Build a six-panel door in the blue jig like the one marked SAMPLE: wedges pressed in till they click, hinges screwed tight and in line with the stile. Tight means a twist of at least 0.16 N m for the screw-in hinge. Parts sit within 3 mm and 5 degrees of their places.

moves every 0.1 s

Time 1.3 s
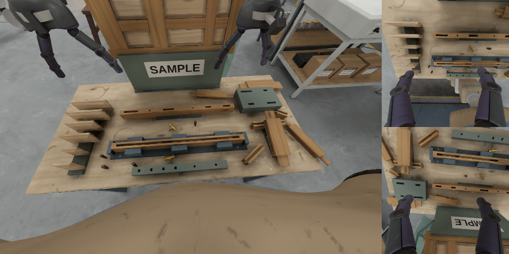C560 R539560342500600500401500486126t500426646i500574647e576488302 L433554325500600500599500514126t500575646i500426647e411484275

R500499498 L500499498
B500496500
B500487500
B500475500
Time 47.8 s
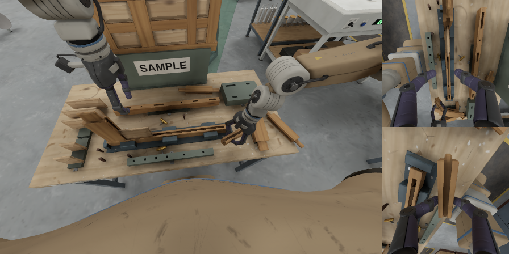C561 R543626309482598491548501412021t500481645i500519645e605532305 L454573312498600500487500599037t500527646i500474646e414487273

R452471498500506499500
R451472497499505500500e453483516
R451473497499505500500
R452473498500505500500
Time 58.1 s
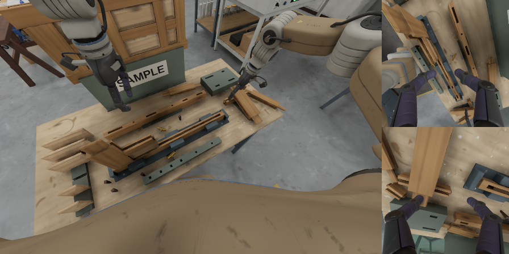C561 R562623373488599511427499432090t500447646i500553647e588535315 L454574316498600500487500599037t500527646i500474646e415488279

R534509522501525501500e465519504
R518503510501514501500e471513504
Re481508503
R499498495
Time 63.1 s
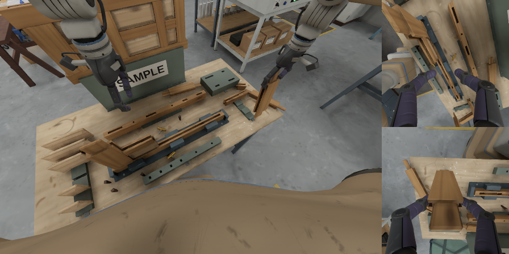C561 R585593357500600502413501451054t500463646i500534647e604510304 L453574316498600499487500599037t500527646i500474646e415488279

hold
hold
hold
R499499496
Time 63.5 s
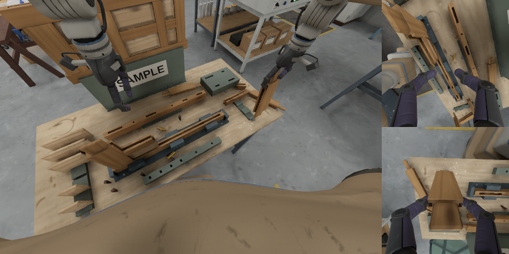C561 R585593357500600502413501451054t500463646i500534647e604510305 L453574316498600500487500599037t500527646i500474646e415488278

hold
hold
hold
R491487493502504501500t500514497i500479495
R479478489505508502500t500516497i500477494e498488496
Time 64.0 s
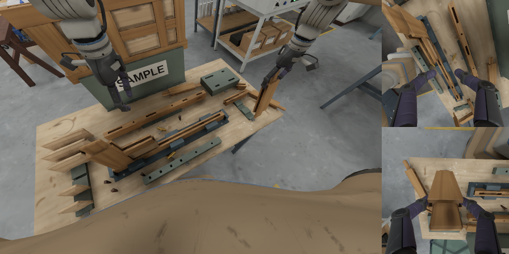C561 R584591356499600502412501452054t500464646i500534647e605509304 L453574316498600499487500599037t500527646i500474646e415488278

R462479482505510502500e494486497
R449486478504509501500t500515497i500478494e484487503
R442491476503507502500t500516496i500477494e478488506
R438491474503507502500t500515497i500478495e473490509
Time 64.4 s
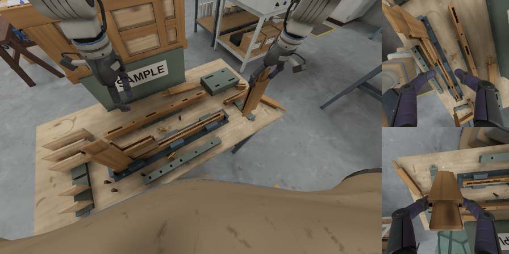C561 R565585349498599510407502464053t500464646i500534646e603503302 L453574316498600499487500599037t500527646i500474646e415488279

R438492473503507503500i500479495e469493511
R438491473503507503500t500513498i500480496
R438492474503507503500i500481496e458491510
R438492474503508503500t500512498i500482496e451488507
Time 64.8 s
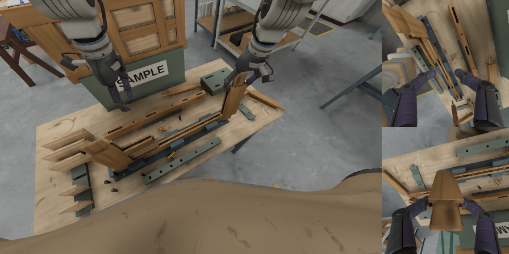C561 R540582339496599515404501474052t500464646i500533646e590498305 L453574316498600499487500599037t500527646i500474646e415488279

R439491474503508503500i500483497e450489504
R443492475502507503500t500511498i500484497e451494503
R464495483501504502500
R487498493i500485497
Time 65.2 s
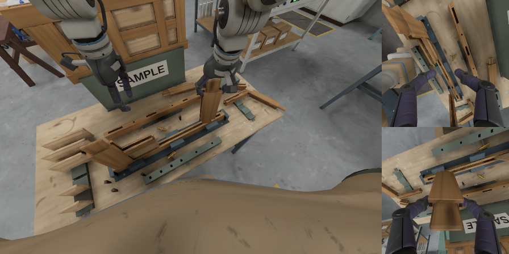C561 R519580331495598519401499483052t500465646i500534647e573494305 L454574316498600500487500599037t500527646i500474646e416488279

Rt500510498
hold
hold
hold
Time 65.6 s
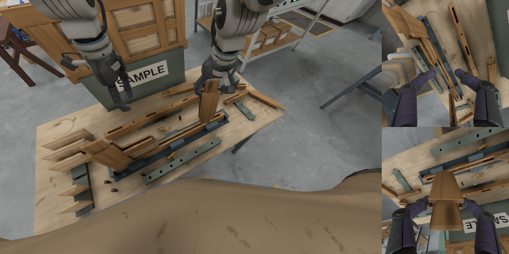C561 R518580331495598519401498483053t500464646i500534647e573494305 L454574316498600500487500599037t500527646i500474646e415488279

R501498499
R502498499
hold
hold
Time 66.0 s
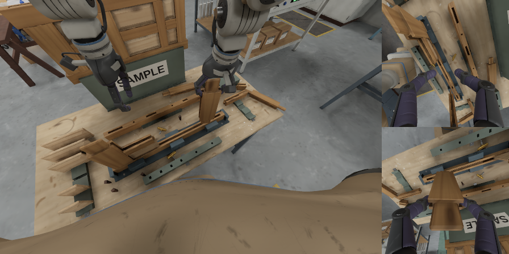C561 R519580331495598519402498483053t500464646i500534647e573494305 L454574316498600500487500599037t500527646i500474646e415488279

hold
hold
B498499508
B495498524
B491497541
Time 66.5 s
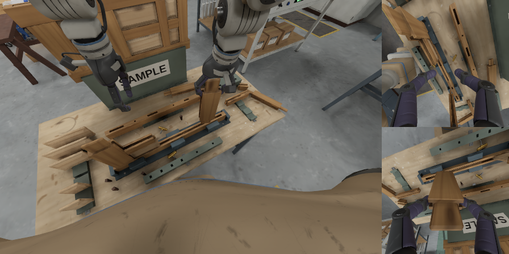C561 R519580330495598519401498483053t500464646i500534647e573494304 L454574316498600499487500599037t500527646i500474646e415488278

B488497555
B486496565
B485496571
B485495572
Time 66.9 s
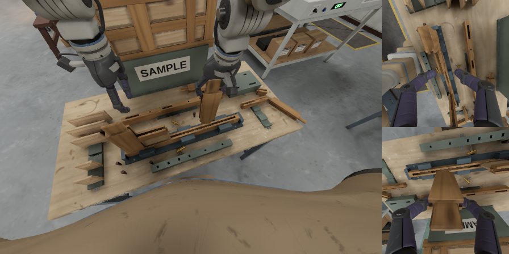C561 R519579329495598519402498483053t500464646i500534647e574493302 L454574314498600500487500599037t500527646i500474646e415488276

B487496566
L502501495 B488496556
B491498542
B494499525
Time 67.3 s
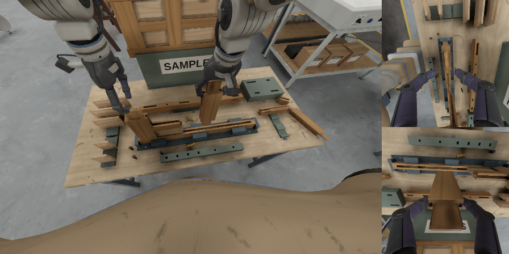C561 R519579327495598519402498483053t500464646i500534647e575493300 L454574313498600500487500599037t500527646i500474646e414487273

L502501496
R500502498
L502502497
hold
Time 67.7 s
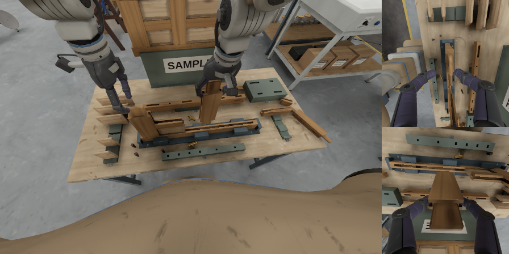C561 R519580327495598519402498483052t500464646i500534647e574493301 L454574313498600500487500599037t500527646i500474646e415487274

hold
hold
hold
R487501493501501500500
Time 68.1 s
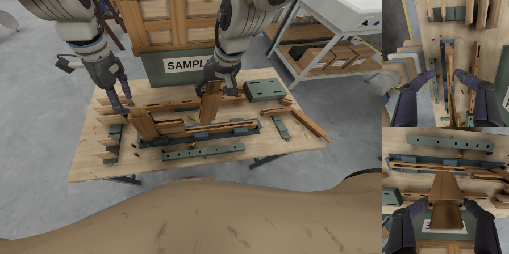C561 R519580327495598519402498483052t500464646i500534647e574493301 L454574313498600500487500599037t500527646i500474646e415487274

R475503489501502501500
R469504487501502501500 L500501496
R474504489
R481506492500501501500
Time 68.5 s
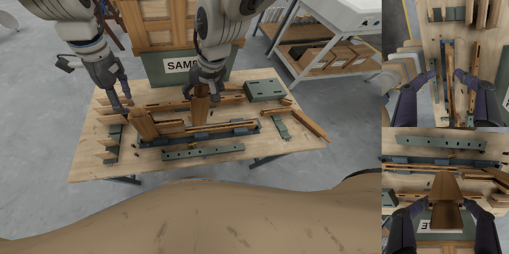C561 R509581324495598521401498485052t500464646i500534647e564494301 L454574313498600500487500599037t500527646i500474646e415487274

R488508493500501501500
R494507494
hold
hold
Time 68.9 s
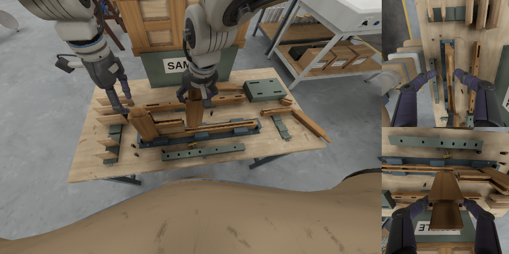C561 R505583323494598521401497486052t500465646i500534647e561495301 L454574313498600500487500599037t500527646i500474646e415487274

hold
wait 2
R500501496
hold
R500501496
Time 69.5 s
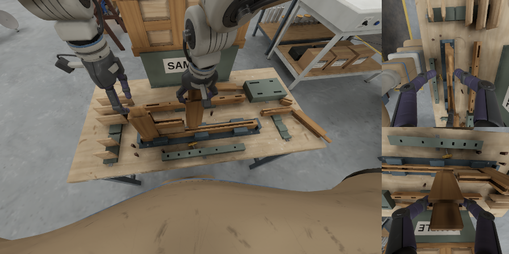C561 R505583323494598521401497486052t500465646i500534647e561496301 L454574313498600500487500599037t500527646i500474646e415487274

hold
hold
R497503496
R494506496498501499500
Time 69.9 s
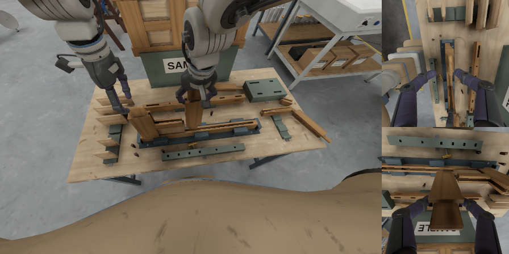C561 R504584323494598521401497486052t500465646i500534647e560496301 L454574313498600500487500599037t500527646i500474646e414487274

R493506496
R494504495499500500500
R495504495
R495503496
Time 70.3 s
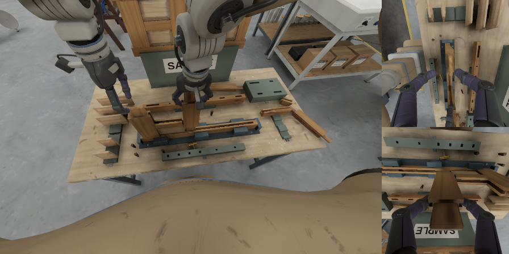C561 R502586323495598519401497486052t500465646i500534647e557498302 L454574313498600500487500599037t500527646i500474646e415487274

R497502496
hold
hold
hold
R501501497
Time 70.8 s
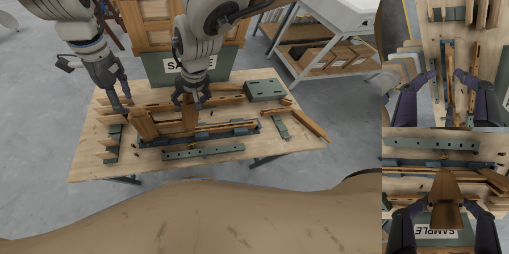C561 R501586323495598519401497486052t500465646i500534647e556498302 L454574313498600500487500599037t500527646i500474646e415487274

R502502497
R502503496
R502504496
R501506497
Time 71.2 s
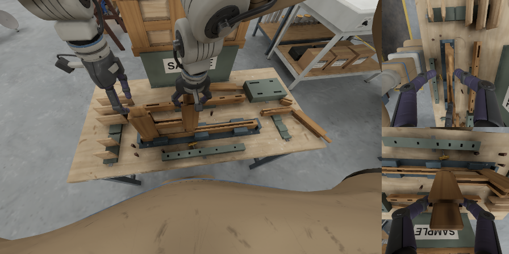C561 R501588323495598519401497486052t500465646i500534647e556499302 L454574313498600500487500599037t500527646i500474646e415487274

R501506497
R501506496
R501506496
R500507496
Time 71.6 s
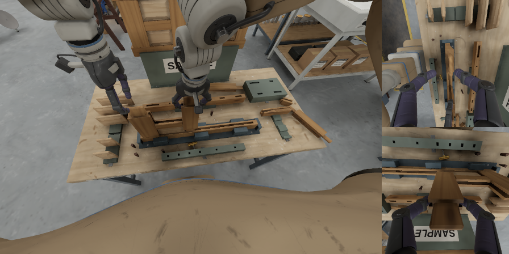C561 R501590323495598519401497486052t500465646i500534647e556500303 L454574313498600500487500599037t500527646i500474646e415487274

R500506497
R501506497
R501506496
R501507496
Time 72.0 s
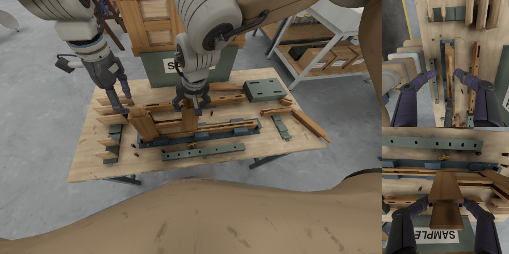C561 R501593323495598519401497486052t500465646i500534647e555502304 L454574313498600500487500599037t500527646i500474646e415487274

R501506497
R501506497
R501506496
R501506496e496508503
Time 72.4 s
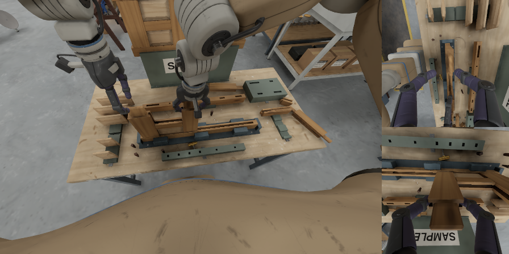C561 R501595323495598519401497486052t500465646i500534647e555503304 L454574313498600500487500599037t500527646i500474646e415487274

R501506497
R501506497
R501506496
R501505496
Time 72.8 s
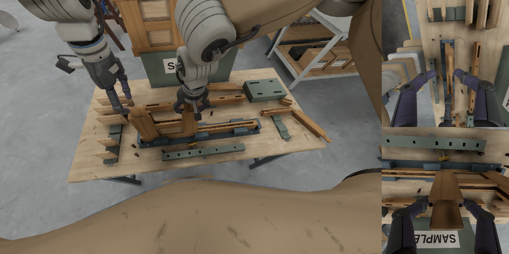C561 R501598323495598519401497486052t500465646i500534647e554504305 L454574313498600500487500599037t500527646i500474646e415488274

hold
hold
R501501497t500508499i500488498
R501503497t500503499i500495499
R500505497t500499500i500501500
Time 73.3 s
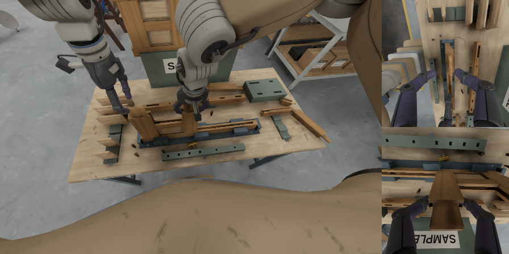C561 R501599323494598520401497486053t500464646i500534646e554505305 L454574313498600500487500599037t500527646i500474646e415488274

R500507496t500497500i500503500
R500509496t500496500i500505500
R501510496t500487500i500516501
R501507497t500485500i500518500
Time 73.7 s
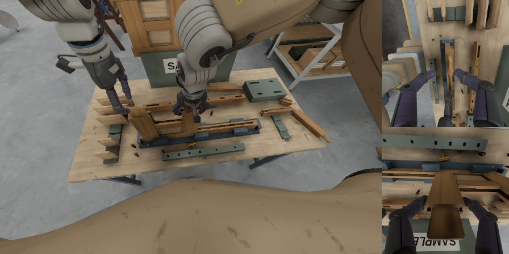C561 R501601323494598519401497486072t500455646i500543647e553507305 L454574313498600500487500599037t500527646i500474646e415488274

Rt500489500i500513500
Rt500498500i500504500
Ri500499500
R501499496i500498500
R502490496
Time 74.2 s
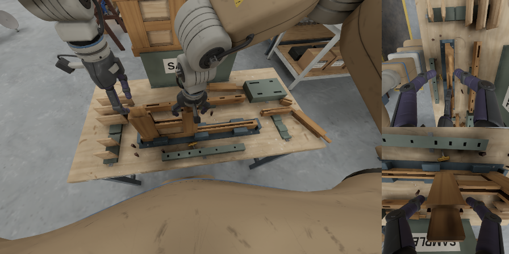C561 R501601323495598519401497486085t500449646i500551647e553507305 L454574313498600500487500599037t500527646i500474646e415488274

R502480494i500499500
R502471492
R502469490500500500500
R502480492
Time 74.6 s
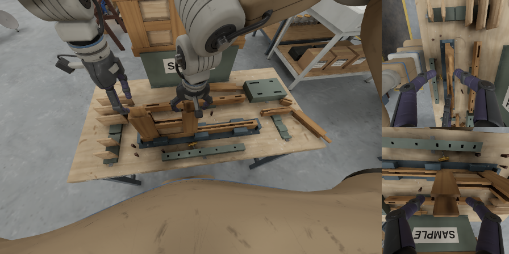C561 R501591321494598520401497486084t500449646i500550647e556500303 L454574313498600500487500599037t500527646i500474646e415488274

R501493495
hold
R501501497
R503498497499500499500 L499503497t500501500i500499500
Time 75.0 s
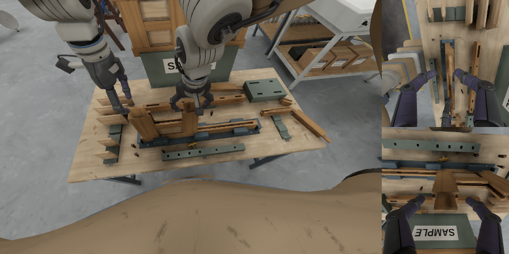C561 R502589321494598520401497486084t500449646i500550647e556499302 L454574313498600500487500599037t500527646i500474646e415488274

R511481497493500498500 L485514501500500497500
R520463497487500496500e511482491 L470525505501499494500
R532455499489500497500e522474486 L460533508501499493500
R542457501494500499500e531477487 L457535510501500494500
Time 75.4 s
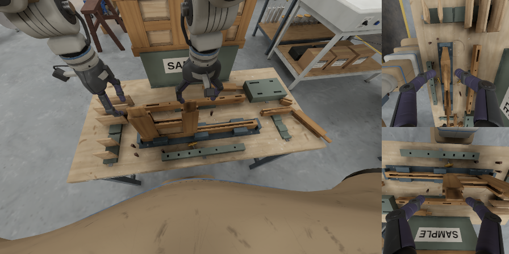C561 R509576321498600508401499486084t500450646i500550647e563490298 L444582316505600501486500599038t500528646i500473646e403494273

R550462502e535481488 L458536511501500495500
R552464503e531481483 L460536512501499496500
R552463504e527483481 L460538513501499497500e488538513
R549464503 L461537514501500498500e493543516
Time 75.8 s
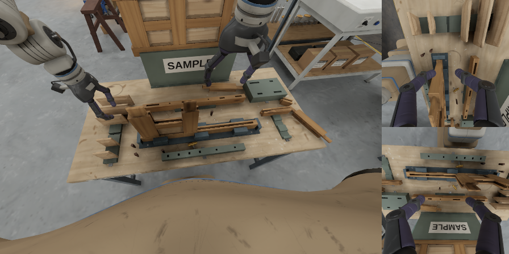C561 R529560324498600507401499486084t500450646i500550647e582480289 L427597322511599501486500599038t500528646i500473646e391505272

R546467502497500498500e508489486 L460539515500500498500e499543518
R538474501494500498500e493490489 L462538516e508540521
R523484500 L463538516e515539523
R509494498498501499500 L468537514500500500500e520539525
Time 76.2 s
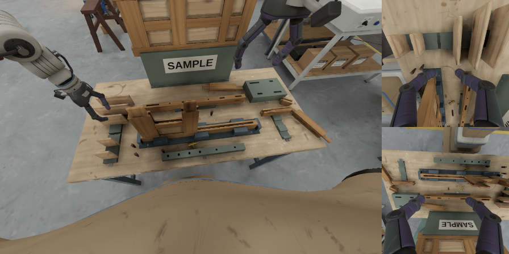C561 R544549326498600502401499486084t500450646i500550647e589475280 L410613330514599500486502599038t500528646i500473646e387519275

L474534510e525539525
L480528507500501500500
L490516502
hold
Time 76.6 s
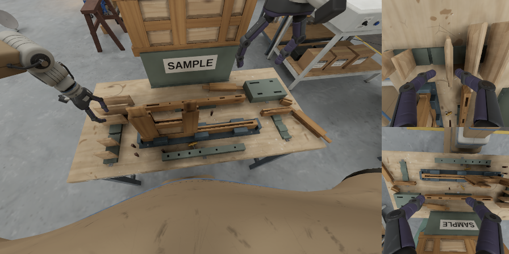C561 R544549326500600502401500486084t500450646i500550647e588475280 L400624335514599500488502599038t500528646i500473646e390529279

hold
hold
hold
hold
L508503488498501499500
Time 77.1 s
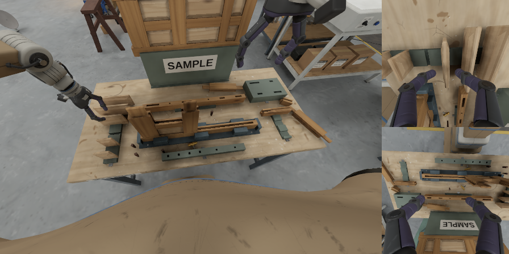C561 R544549326500600502401500486084t500450646i500550647e588475280 L399623336513599502486500599038t500528646i500473646e390529279

R501503497 L509503488
hold
hold
hold
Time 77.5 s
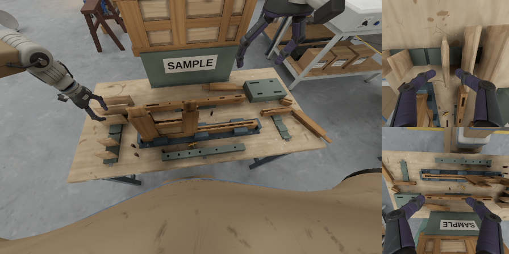C561 R545549326500600502401500486084t500450646i500550647e588475280 L400623336514599502486500599038t500528646i500473646e390529279

L508513487
L508522488
R500502496 L508525488
L508521488
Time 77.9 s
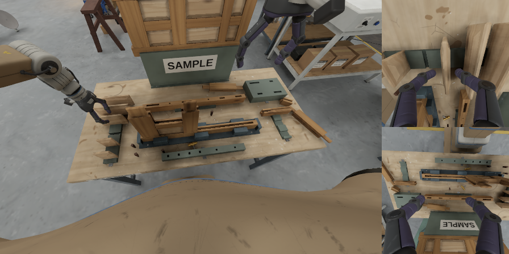C561 R545549326500600502401500486084t500450646i500550647e588475280 L401630336514599501486501599038t500528646i500473646e392533280

L508518488
L508516488t500496500i500505500
L508511487
hold
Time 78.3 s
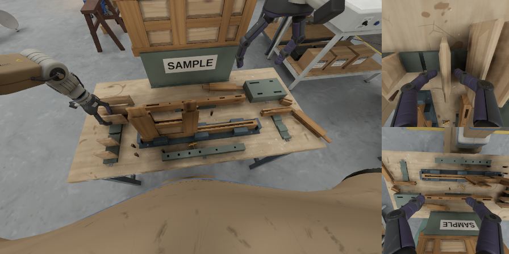C561 R545549326500600502401500486084t500450646i500550647e588475280 L401635337514599501486501599031t500525646i500477646e393536281

Lt500496500i500505500
L508503486498502499500i500505500
Lt500496500i500505500
Lt500496500i500505500
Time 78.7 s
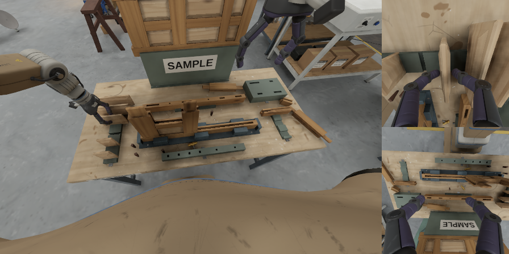C561 R545549326500600502401500486084t500450646i500550647e588475280 L401635337514599502486500599022t500520646i500482646e393536281

Li500505500
Lt500496500i500505500
Lt500499500i500502500
Lt500491497i500514494
Lt500481492i500528485
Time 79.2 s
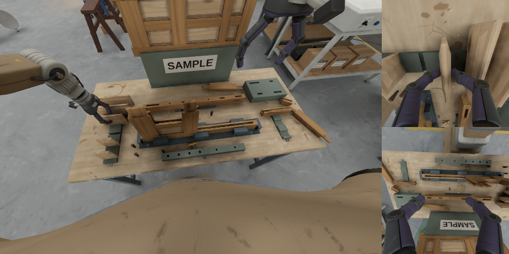C561 R545549326500600502401500486084t500450646i500550647e588475280 L401634337514599502486500599016t500518646i500485647e393536281

L509501486t500474486i500538476
L509488487i500536478
L510473487t500474487i500537478
L516461486t500475487
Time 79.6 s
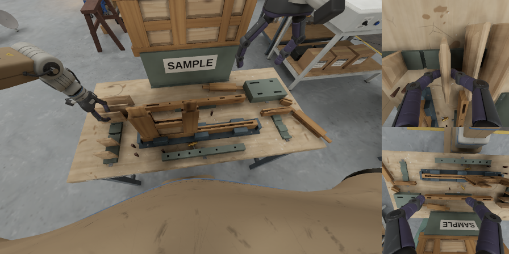C561 R545549326500600502401500486084t500450646i500550647e588475280 L401628337514599502485500599013t500516645i500486646e392532280

L524455484498502499500
L535454482498502499500
L543456481
L549460480497503500500
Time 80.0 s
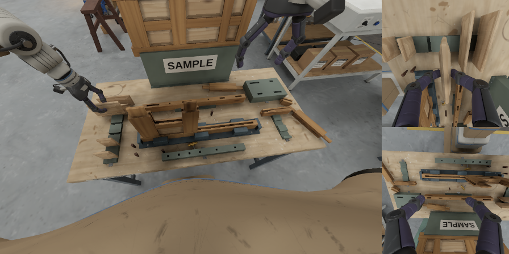C561 R545549326500600502401500486084t500450646i500550647e588475280 L410608336514599504484498599013t500516645i500486646e389520277

L552464481
L553464482497502500500
L553464482e537478515
L551465482e539476513
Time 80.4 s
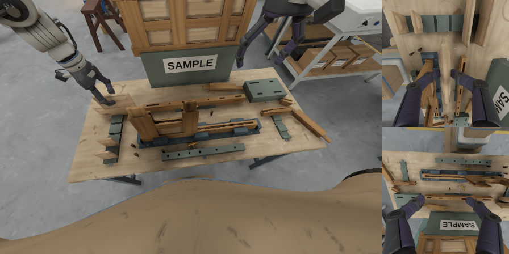C561 R545549326500600502401500486084t500450646i500550647e588475280 L429592332513599503485499599013t500516645i500486646e395510278

L551463482e542473511
L549464482e543477510
L548464482e545476507
L548464481499500501500e547478505
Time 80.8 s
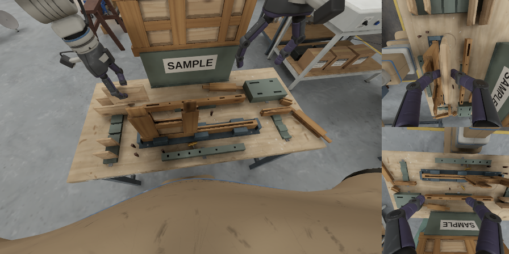C561 R545549326500600502401500486084t500450646i500550647e588475280 L449576327513599502486500599013t500516645i500486646e406497277

L548465479e548480504
L549468477499500501500e549481501
L548474476498500501500e549485500
L544494477499500501500
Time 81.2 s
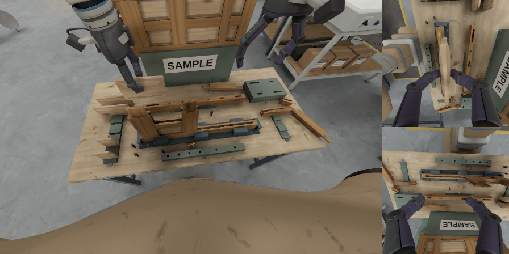C561 R545549326500600502401500486084t500450646i500550647e588475280 L468563320510599502486499599013t500516645i500486646e421486275

L538515480499500501500
L524530486
L512533491
L503530494
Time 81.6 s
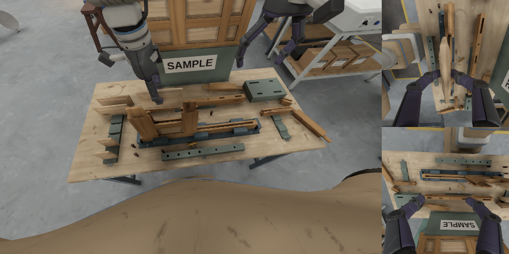C561 R544549326500600502401500486084t500450646i500550647e587475280 L479571316509600501486500599013t500516645i500486646e428490279

L499524496
L498514496
hold
hold
